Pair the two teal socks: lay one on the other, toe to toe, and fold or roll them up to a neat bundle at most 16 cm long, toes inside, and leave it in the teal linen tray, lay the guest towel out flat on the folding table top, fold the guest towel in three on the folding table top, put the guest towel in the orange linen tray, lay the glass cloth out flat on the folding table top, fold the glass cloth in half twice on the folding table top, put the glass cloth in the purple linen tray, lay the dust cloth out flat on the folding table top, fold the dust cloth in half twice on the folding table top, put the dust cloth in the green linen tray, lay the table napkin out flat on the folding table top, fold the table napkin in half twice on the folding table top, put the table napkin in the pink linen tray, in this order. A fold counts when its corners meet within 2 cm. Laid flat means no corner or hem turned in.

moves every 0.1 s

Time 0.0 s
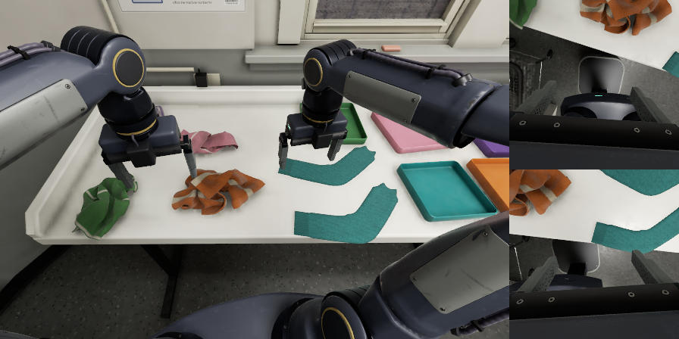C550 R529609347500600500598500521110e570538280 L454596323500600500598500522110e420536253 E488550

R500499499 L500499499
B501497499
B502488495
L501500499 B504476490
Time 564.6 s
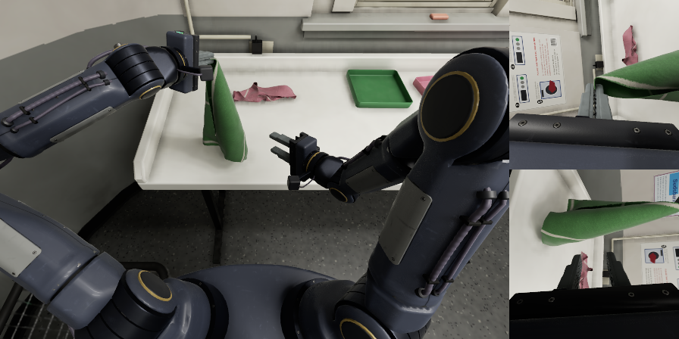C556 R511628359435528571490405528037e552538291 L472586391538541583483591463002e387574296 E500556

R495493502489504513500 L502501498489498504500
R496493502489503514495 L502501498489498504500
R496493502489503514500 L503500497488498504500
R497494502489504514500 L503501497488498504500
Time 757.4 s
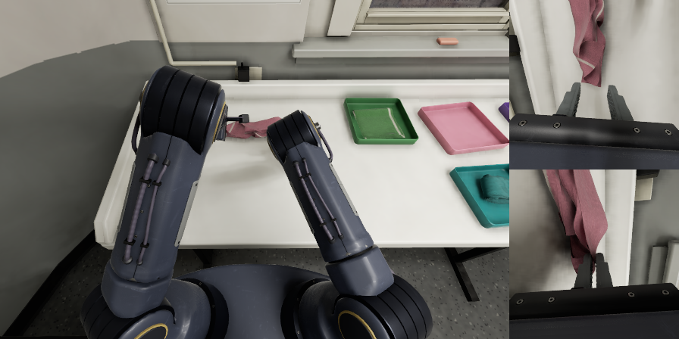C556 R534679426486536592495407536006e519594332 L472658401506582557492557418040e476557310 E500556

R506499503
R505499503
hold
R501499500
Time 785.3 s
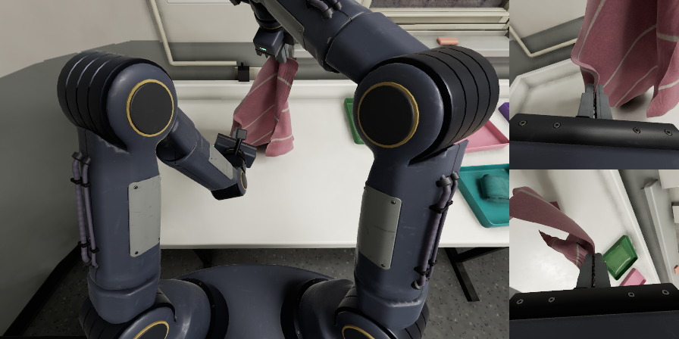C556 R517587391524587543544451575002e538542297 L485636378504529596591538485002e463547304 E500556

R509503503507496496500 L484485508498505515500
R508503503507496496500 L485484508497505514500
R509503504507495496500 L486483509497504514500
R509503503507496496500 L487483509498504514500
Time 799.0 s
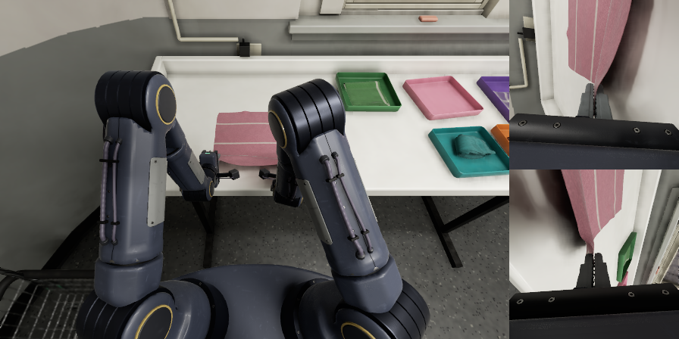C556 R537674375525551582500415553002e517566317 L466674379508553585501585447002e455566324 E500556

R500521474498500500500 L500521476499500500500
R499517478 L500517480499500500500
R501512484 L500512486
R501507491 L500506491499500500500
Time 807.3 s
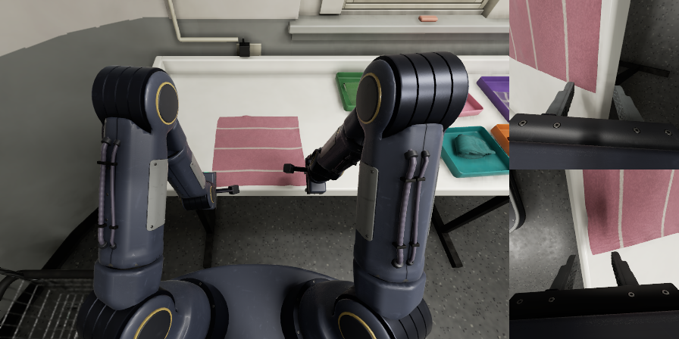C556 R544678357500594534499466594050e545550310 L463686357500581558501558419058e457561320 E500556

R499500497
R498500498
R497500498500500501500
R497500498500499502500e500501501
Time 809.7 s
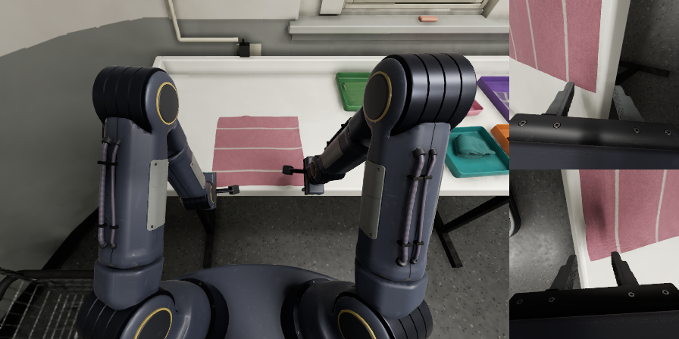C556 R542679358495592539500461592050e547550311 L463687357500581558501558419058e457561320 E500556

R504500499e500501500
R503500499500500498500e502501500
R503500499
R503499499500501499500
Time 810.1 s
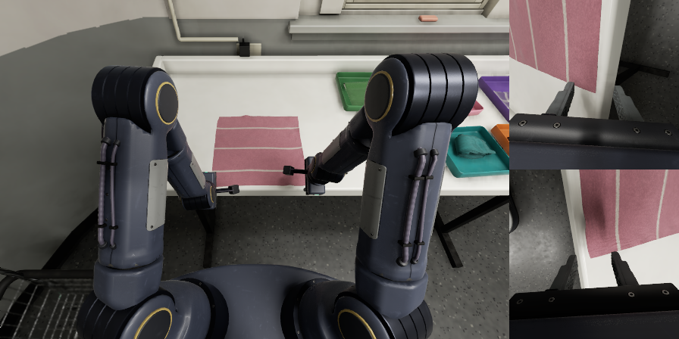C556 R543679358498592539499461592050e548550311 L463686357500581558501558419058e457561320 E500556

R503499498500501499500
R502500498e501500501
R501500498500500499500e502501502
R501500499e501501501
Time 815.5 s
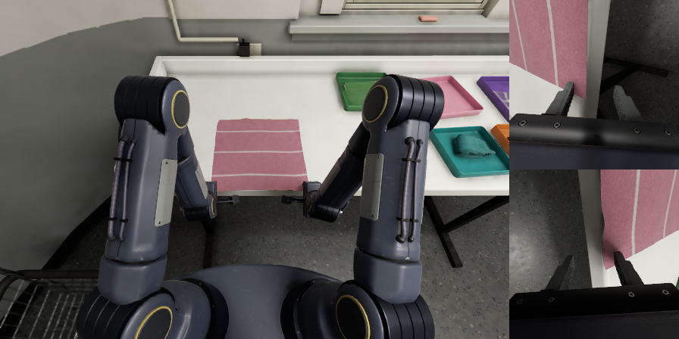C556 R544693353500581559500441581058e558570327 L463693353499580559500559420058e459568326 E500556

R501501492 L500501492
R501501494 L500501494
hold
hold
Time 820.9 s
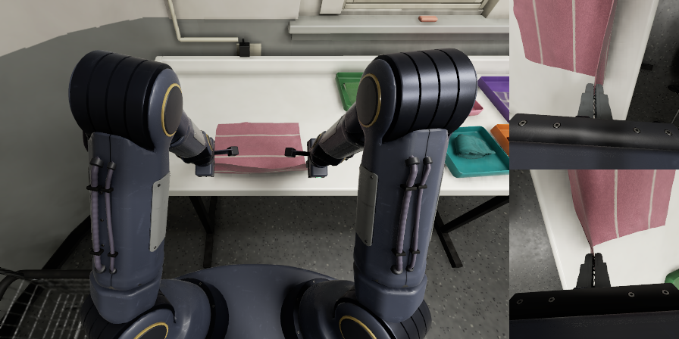C556 R545668369500592540500460592002e542547306 L463667370500592539501539408002e465547304 E500556

R499482517482500500500 L501483516482500500500e532511501
R499483516482500499500 L500483515482500500500
R501484515482500499500 L500484515482500500500
R501484515481500500500 L499484515481500501500
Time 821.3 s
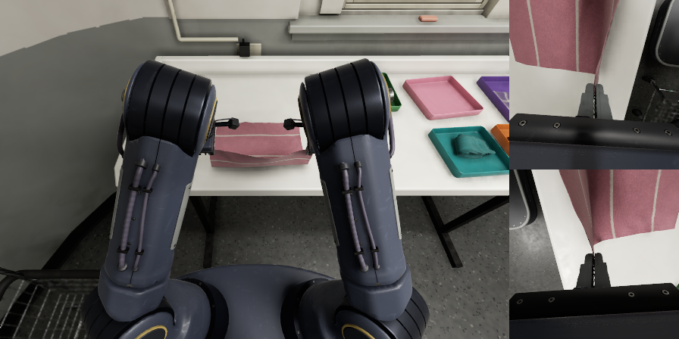C556 R544660377501599515499485599002e526553308 L463660377500599515501515401002e475552306 E500556

R501486516481500500500 L499485515482500500500
R500487515483500500500 L499485515483500500500
R500489512486500500500 L500488512486500500500
R500492507490500500500 L500492508490500500500
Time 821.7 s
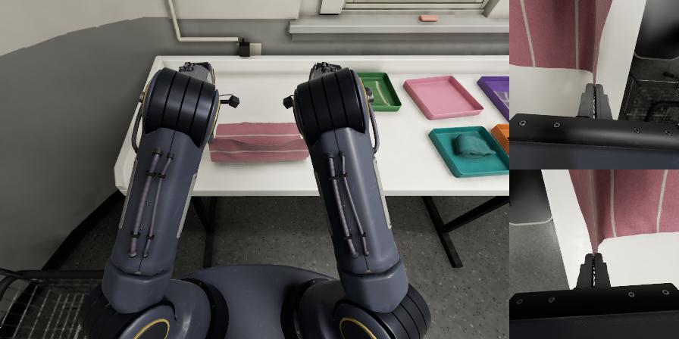C556 R544656382501600495499505600002e526562317 L463655382499600494501494400002e474561316 E500556

R500495503
L500498500498500500500
hold
hold
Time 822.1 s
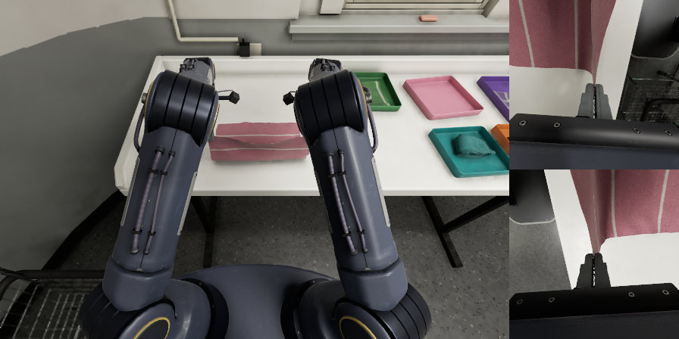C556 R544655383501600490499510600002e527564319 L463654383499599489501489401002e473563318 E500556

hold
L500500498
R500499497 L500500497 B501500500
R500499496 L500499496 B502500500
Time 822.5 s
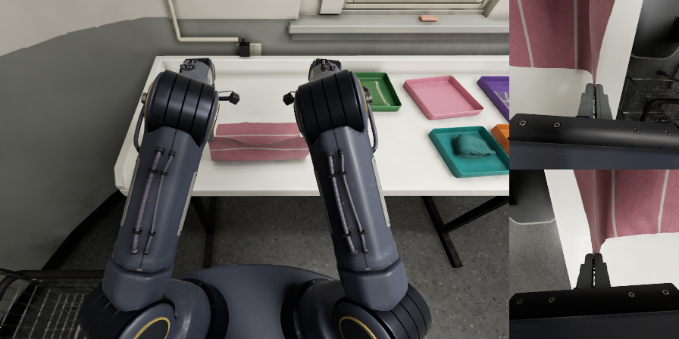C556 R544655383501600490499510600002e527564319 L463654383499599489501489401002e473563318 E500556

R500499495 L500499496 B504500500
R500499495 L499499495 B505499500
R499499493 L499499493 B506499500
R499500491 L500499491 B507499500
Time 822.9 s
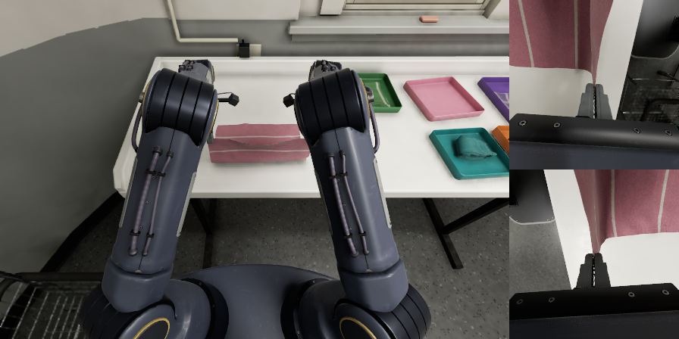C556 R544655381501600490499510600002e527562318 L462654381499599489501489401002e473562316 E500556

R499499490e495498497 L500499490 B508500500
R499499490 L499499490 B509499500
R499499489 L498499489 B510499500
R499499487 L499499488e503495494 B512499501
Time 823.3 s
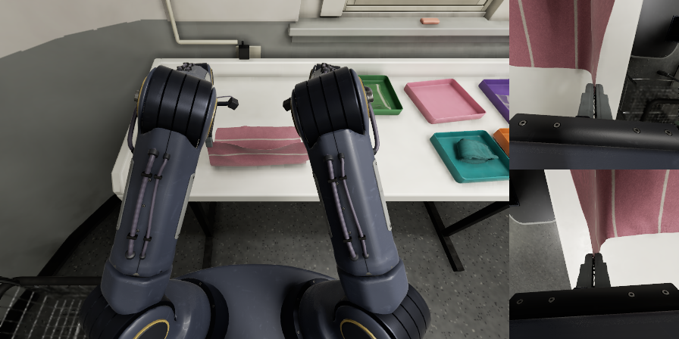C556 R544655377501600491499510600002e525560315 L462654377499599489501489401002e473559314 E500556

R500499486 L500499486e504495493 B513499501
R499500486 L499500486e502494493 B514499500
R499500485 L498500485e500493493 B514499500
R499499484 L499499484e500492492 B515498500
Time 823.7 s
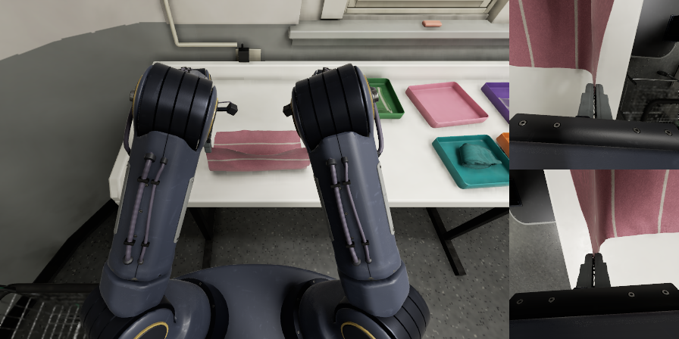C556 R543655371501600491499509600002e524557311 L462654371499599489501489401002e474556310 E500556

R498499484 L499499484e501493492 B515498501
R499499482 L499499483e500493491 B516498501
R499499482499501500500 L498499483e500493491 B516499500
R498499482 L498499481e500492491 B517499500
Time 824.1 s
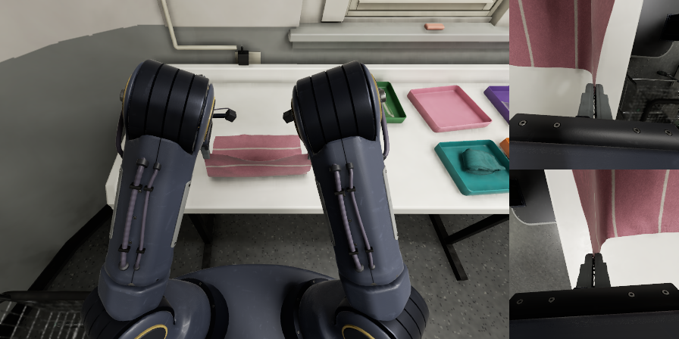C556 R543655365501599490500510599002e524554307 L461654365499599489501489401002e474553306 E500556

R498499482 L499499481e500492490 B518498500
R498499482 L498500482e499493491 B518498501
R499499481 L499499482e499493491 B518498500
R499499481 L499499481e499492490 B518498500
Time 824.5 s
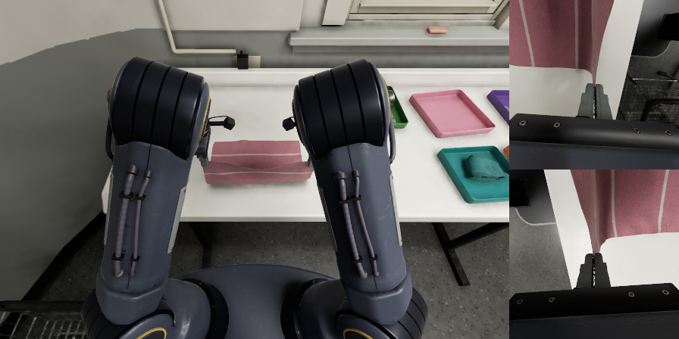C556 R542655357501599490500510599002e523550303 L461654358499599489501489401002e473549302 E500556

R499499481 L499499481e499493490 B518498500
R499500481 L499499482e498493490 B518499501
R498500482 L498500482e498494491 B517499501
R498499482 L497499482e498493491 B517498500
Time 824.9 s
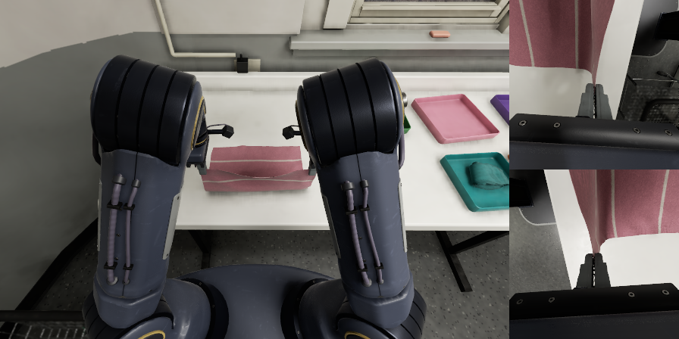C556 R542655350501599490500510599002e523547298 L460654350499599489501489401002e473546297 E500556

R499499483 L498499483e499494491 B516498500
R499499483 L500499483e499494491 B516499500
R498499483 L499500483e498495491 B516499501
R498499484 L498499484e498495492 B516498501
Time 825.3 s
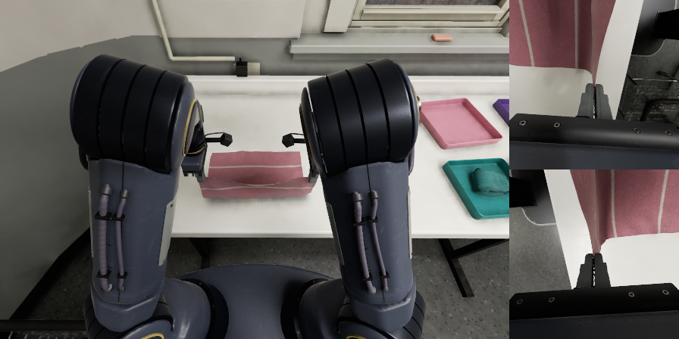C556 R541655344501599490500510599002e523544293 L460654344499599489501489401002e472543293 E500556

R499500485 L499500486e498496492 B514498500
R500499486 L500499486e498496493 B513499500
R499499486 L499499486e498496493 B512499500
R498499487 L498499487e498496494 B512499500
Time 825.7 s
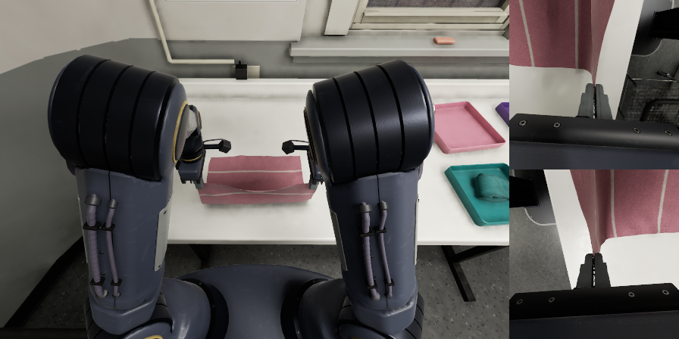C556 R541655338501599490500510599002e524542290 L459654339499599489501489401002e471541290 E500556

R499500488 L499500489e499497494 B511499500
R500500490 L499500490e499497495 B510499500
R500499491 L499499491e499497496 B508499501
R499499492 L500499491e499498496 B507499500
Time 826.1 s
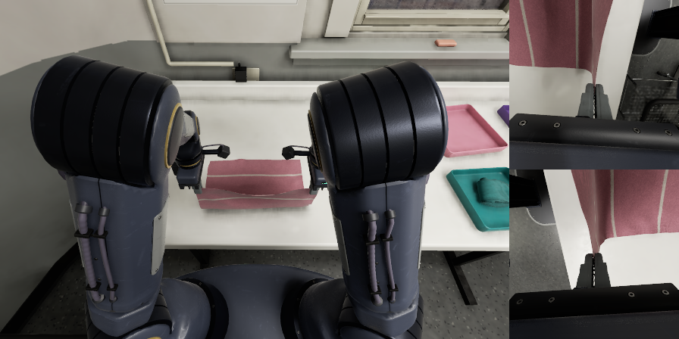C556 R541655334501599490500510599002e524541287 L459654335499599489501489401002e470540287 E500556

R499499493 L500499493e499499497 B506500500
R499500494 L500499494e499499497 B505500500
R500499496 L499500496e499499499 B504500500
R500499496 L499500496
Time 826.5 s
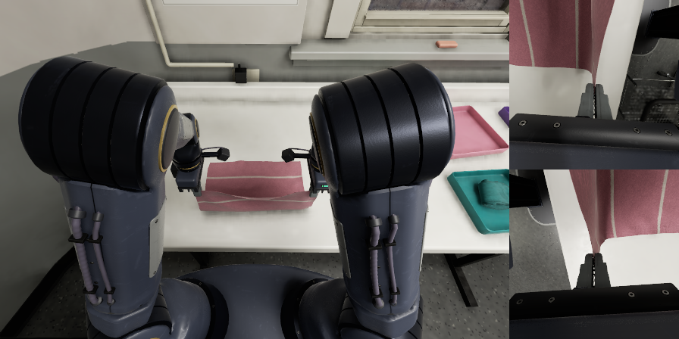C556 R540655333501599490500510599002e524540286 L459654333499599489501489401002e470539286 E500556

B501500500
hold
hold
hold
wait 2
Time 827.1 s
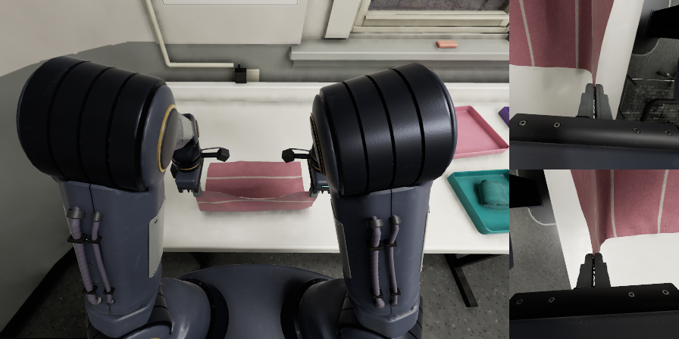C556 R540655333501599490500510599002e524540286 L459654333499599489501489401002e470539286 E500556

R500497501497500500500 L500498501497500500500
R500495503494500500500 L500496503494500500500
R501495507490500501500 L500496507490500499500
R501496509487500501500 L500496509488500499500
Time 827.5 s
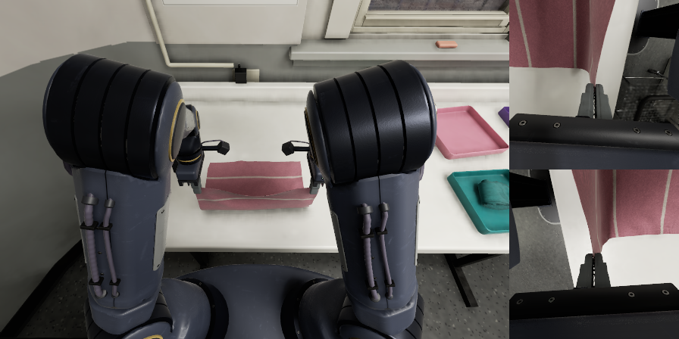C556 R540653334500598482500518598002e524542290 L459653335500598481501481402002e470541291 E500556

R501497511486501501500 L500497510487500499500
R500498512486501501500 L501498511486500499500
R500499512486500502500 L501499512486500499500
R500500514487500502500e499524532 L500500513487500499500
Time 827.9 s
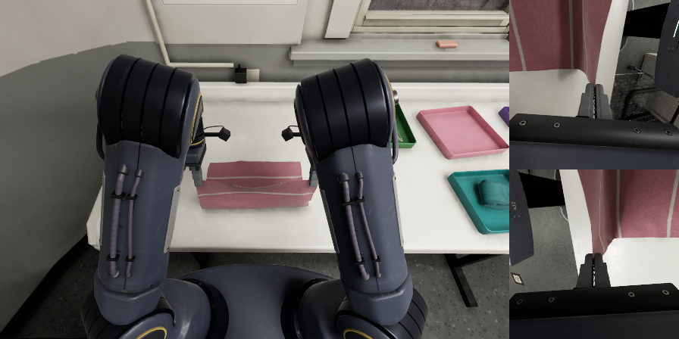C556 R541652340498592460500540592002e524549302 L459653340501592460500460408002e471548302 E500556

R500502515490500501500 L500503514490500499500
R500506515493500500500 L500506515493500499500
R501512517495501500500 L500511517495500499500e503525526
R501517520495501501500 L500517519495499499500
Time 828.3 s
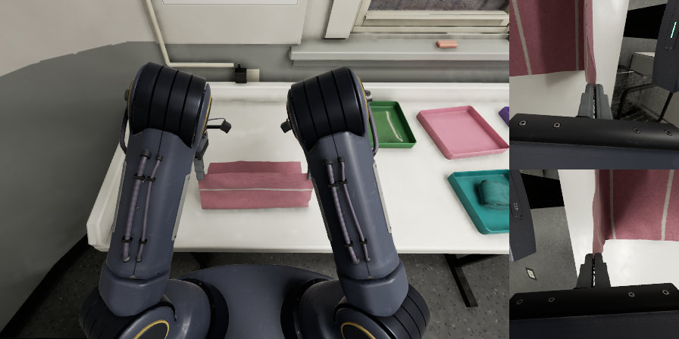C556 R541655346498588452500548588002e523558313 L459655346502588452500452412002e472557313 E500556

R500521521494500501500 L500522520495499500500
R499523521495500501500 L500523521495500500500
R500524521495501501500 L499524521495500500500
R501524521495501500500e506539525 L500524521495499499500
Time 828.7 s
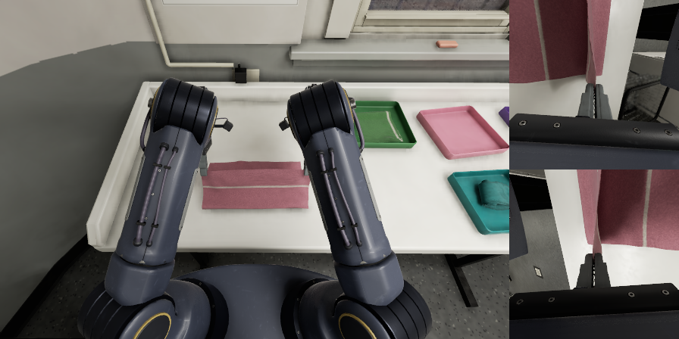C556 R541666357496583444501556583002e526572325 L459666356503583444500444417002e471571324 E500556

R501522521497500500500e505537522 L500522520497499499500
R499520520e506533517 L500520520
R500519520e508529515 L499518520
R501518520502500500500e509528513 L500518520501500500500
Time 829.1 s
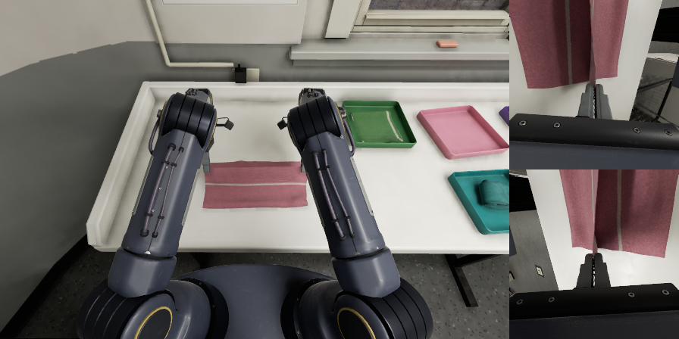C556 R541673364497581442500558582002e528585332 L458673364504582442500442418002e468584332 E500556

R501518521503500500500e510528512 L500518521503500500500
R500518521503500500500e510529510 L501518520503500500500
R500517521504501500500e510528510 L501516521504500500500
R500516521505500500500 L501516521505500500500
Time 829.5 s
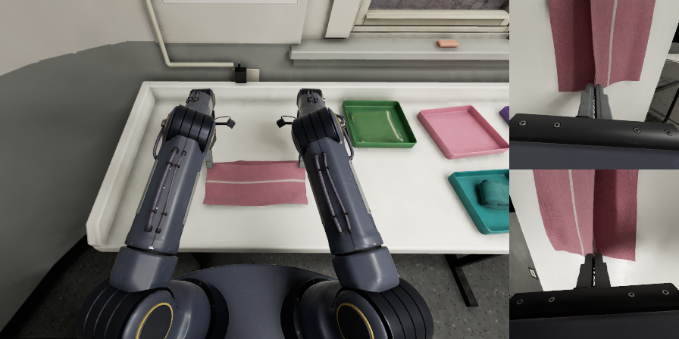C556 R541680374497584445500555584002e532596336 L459681373503584445500445416002e465595336 E500556

R501513517505500500500 L500513517505500500500
R500508512504500500500 L499508512504500500500
R500503505 L500503505
R500500501 L500501501
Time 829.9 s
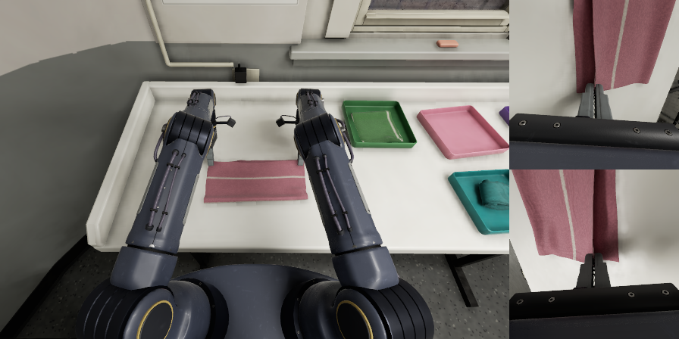C556 R541685379497586450500550586002e534601337 L459685379503586450500450414002e464600337 E500556

R500500499
hold
hold
R500497497503499499515 L500498496503501501515
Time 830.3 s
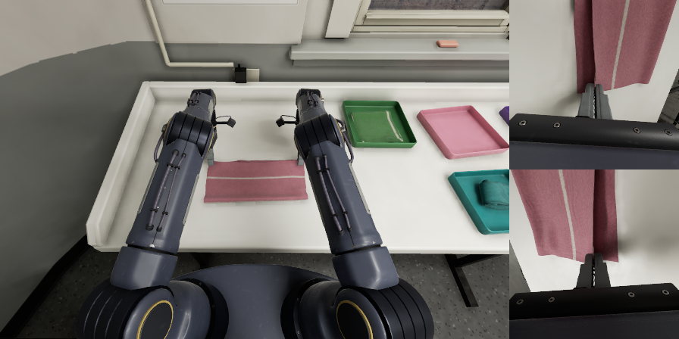C556 R541685379497587450500550587002e534602338 L459685379503586450500450413002e464600337 E500556

R500496495505499498523 L500496494505501502523
R500495495508499498500 L500495495508501502500
R500498498510499498531 L499498498510501502531
R500499501512499499500 L500499502512501501500
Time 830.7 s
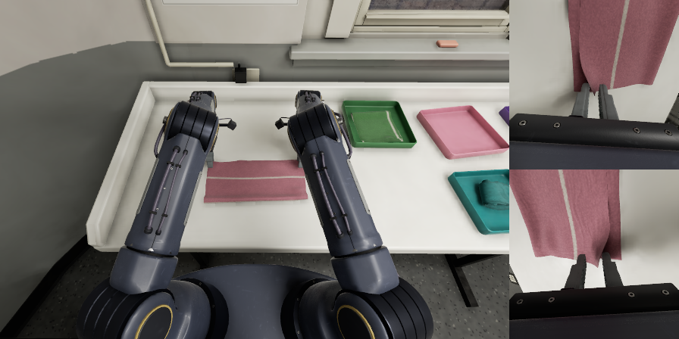C556 R541684379500592461500539592031e529592335 L459684378500592461500461408020e468591334 E500556

R500500503512500500517 L501500504512500500527
R500500504512500500500 L501500504512500500500e509483492
R500500504512500500508e491485492 L500500504512500500508e509485492
R500499504512500500500 L500499504513500500500
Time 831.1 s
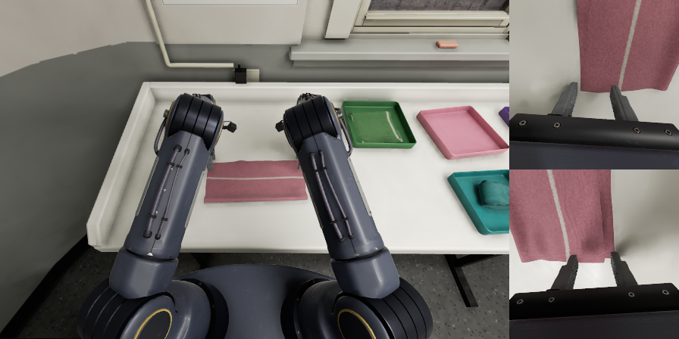C556 R541685381499597477500523597048e526585331 L459685380500597477500477403048e471583330 E500556

R500499503512500499506 L499499503512500500506
R499498502511500500500 L500498502511500500500
R500496500510500500504 L501497500510500500504
R500491499509500500500 L500491499509500500500
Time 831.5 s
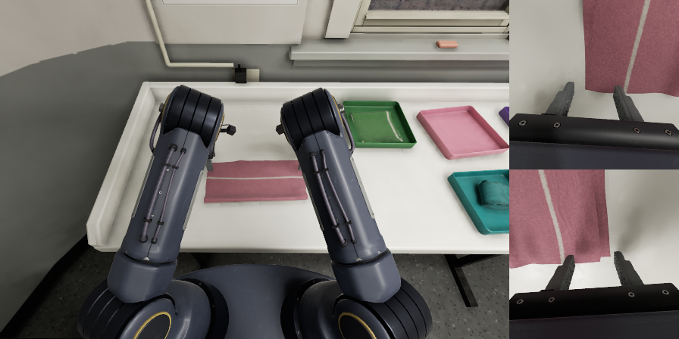C556 R541684382500600492500508600058e524578327 L459684381500600493500493400058e473576327 E500556

R500487498508500500500 L500486498507500500500
R500487497506500500500 L500486498506500500500
R500490498504500500500 L500490498504500500500
R500494499 L500494498
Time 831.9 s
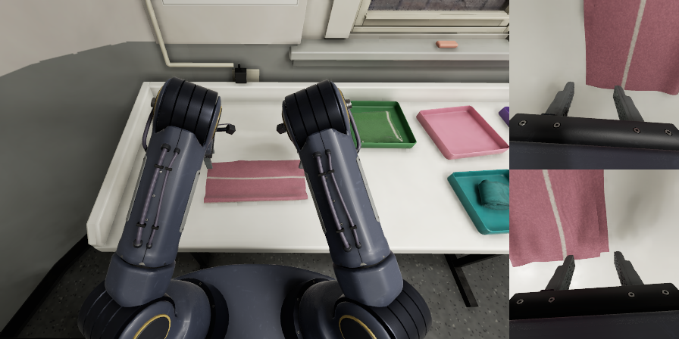C556 R541679381499600500500500600058e523571323 L459679381500600500500500400058e473569323 E500556

R500497499500500500505 L500497499500500500505
L500499499
hold
hold
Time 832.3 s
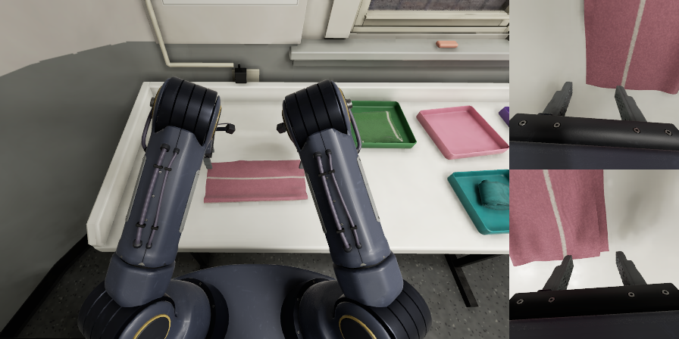C556 R541679381499600500500500600063e524571323 L459679381500600500500500400063e473569322 E500556

R500500499500500500497 L500500499500500500497
hold
L500499499
R500499499500500500507 L500499499500500500507
hold
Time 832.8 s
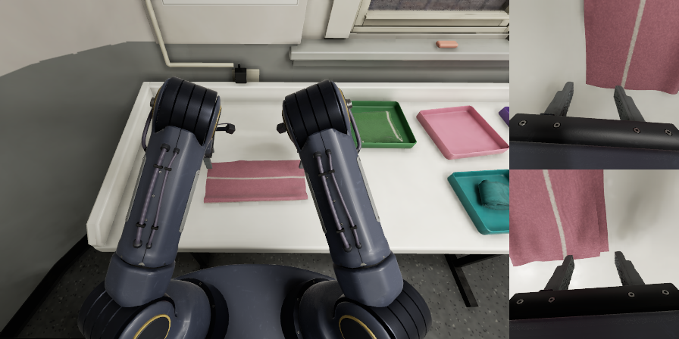C556 R541679381499600500500500600060e524571323 L459679381501600500500500400060e472569322 E500556

R500499499500500499497 L501499500501500500497
R501500498 L508499504
R502501496499500500492 L516500509501500500492
R505502495498500500493 L525501514501500501494
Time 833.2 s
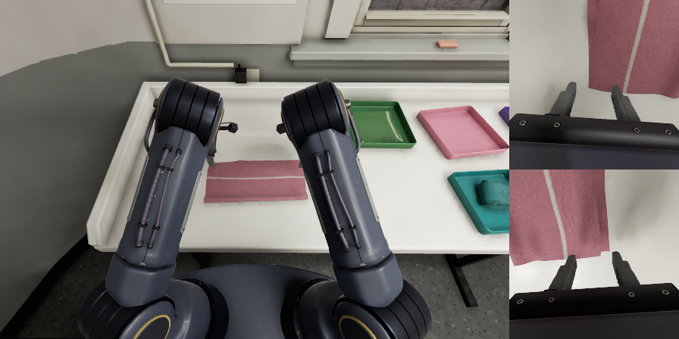C556 R541680381500600499500501600052e523571323 L462679383500600501500501400052e474570323 E500556

R505503494498500500494 L532501518502500501493e519517503
R505503494498500500500 L536501517502500500500e520518502
R504503495498500500494 L536502515503500500495e519517501
R504504496497500500500 L537503510e518515500
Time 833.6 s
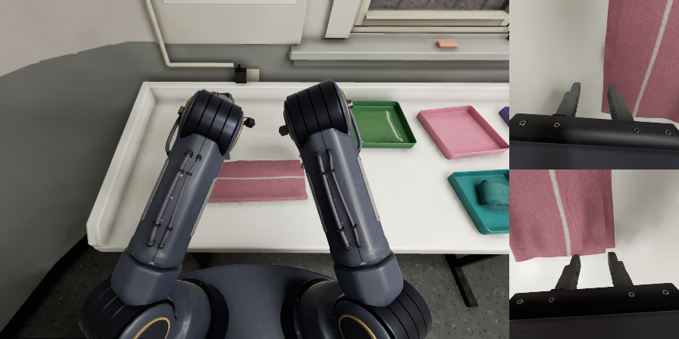C556 R543681379500600496500504600040e524572324 L476680390500600503500503400040e482577323 E500556

R504504496497500500495 L536503506503500500495e518513498
R504504497497500500500 L537503502503500500500e518510495
R503503497498500500496 L537504499504500500495e519510493
R503503497498500500500 L538504498504500499500e519510493
